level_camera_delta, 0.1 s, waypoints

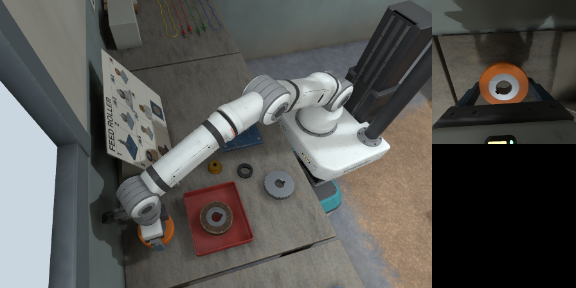R -160 756 231, 0 100 0, -31 0 95, 99. Base. Camera 806, 1 82 57, 100 -1 0

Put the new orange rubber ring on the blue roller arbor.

R556455564500477500486
